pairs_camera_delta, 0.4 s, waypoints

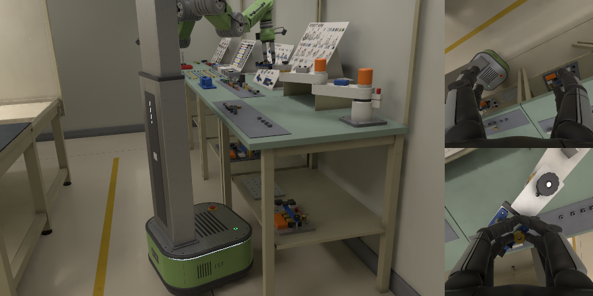R 222 -409 1842, 13 95 29, -9 30 -95, 0, tips 19 -3 145, 18 6 145, -18 17 146, -18 -16 146. L -382 -462 2172, 5 95 30, 27 -30 91, 126, tips 18 74 147, 18 -74 147, -18 -74 147, -18 74 147. Base. Camera 1196, -4 -95 -30

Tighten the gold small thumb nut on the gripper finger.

R: position x=-2 y=+3 z=-8 rotation rx=+1.8 ry=+29.2 rz=+9.2 thumb thumb_x=+0 thumb_y=+25 thumb_z=-17 index index_x=+0 index_y=-37 index_z=-28 middle middle_x=+0 middle_y=-40 middle_z=-25 ring ring_x=+0 ring_y=+40 ring_z=-26 | L: position x=+0 y=+0 z=+0 rotation rx=+0.4 ry=+0.0 rz=+0.3 | base forward=+0 left=-1 turn_left=+0.0
